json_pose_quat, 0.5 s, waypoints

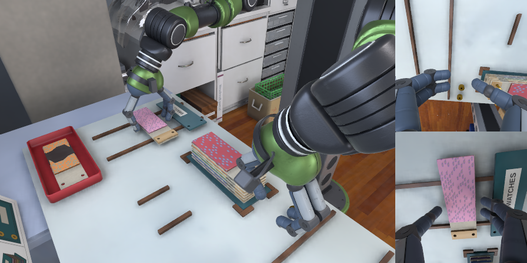R 503 -102 37, 0 0 -100, -100 -1 0, 71, tips 0 -45 145, 12 44 146, -12 43 147. L 514 315 104, 0 0 -100, 0 -100 0, 34, tips 0 26 129, 12 -25 131, -12 -25 131. Base. Camera 749 465 446, -46 -66 -60, -81 59 -3
{"right": {"position": [0.503, -0.102, 0.037], "rotation": [0.000, 0.710, -0.705, 0.000], "gripper": 0.071, "thumb": [0.000, -0.045, 0.145], "index": [0.012, 0.044, 0.146], "middle": [-0.012, 0.043, 0.147]}, "left": {"position": [0.514, 0.315, 0.104], "rotation": [0.001, -1.000, -0.001, 0.000], "gripper": 0.034, "thumb": [0.000, 0.026, 0.129], "index": [0.012, -0.025, 0.131], "middle": [-0.012, -0.025, 0.131]}, "base": [0.000, 0.000, 0.000]}

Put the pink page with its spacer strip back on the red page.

{"right": {"position": [0.503, -0.102, 0.031], "gripper": 0.060, "thumb": [0.000, -0.038, 0.145], "index": [0.012, 0.038, 0.146], "middle": [-0.012, 0.037, 0.147]}, "left": {"thumb": [0.000, 0.027, 0.130]}}
